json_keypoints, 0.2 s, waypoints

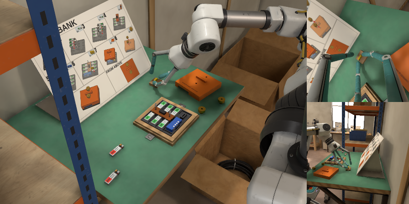R 582 -359 887, 62 -5 -78, -78 2 -62, 31, tips 0 -22 199, 19 11 200, -19 12 200. Camera 94 429 1582, 40 -63 -66, -85 -53 -1
{"arm": {"points": [507.6, -352.9, 980.9, 602.2, -359.5, 903.2, 562.5, -358.4, 871.4], "thumb": [0.0, -21.6, 199.0], "index": [18.6, 11.0, 199.7], "middle": [-18.9, 11.6, 199.8]}}

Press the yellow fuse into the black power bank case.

{"arm": {"points": [527.7, -353.6, 995.3, 605.0, -359.6, 900.3, 560.6, -357.1, 877.2], "index": [18.2, 11.3, 199.7], "middle": [-18.7, 11.3, 199.7]}}
